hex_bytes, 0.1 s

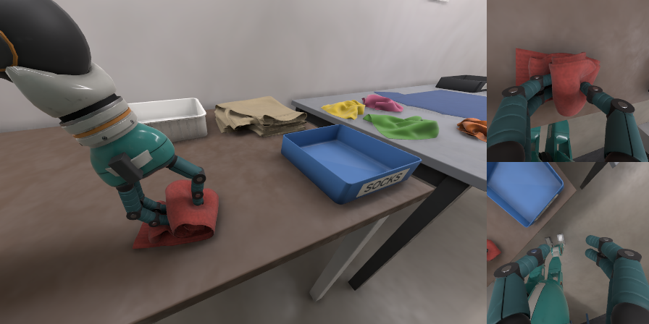R 355 -24 172, -1 100 0, 94 1 -33, 55, tips 0 -37 145, 12 35 147, -12 35 147. L -105 218 183, 28 96 10, 90 -29 33, 36, tips 0 27 146, 12 -25 147, -12 -26 146. Base. Head 8 35. Camera 257, 0 57 82, 100 0 0

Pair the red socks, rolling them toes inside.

8008008008008008009068008008008008008008008008007FE7F97FA856806812A9380081180B800800800800800800800800800800800
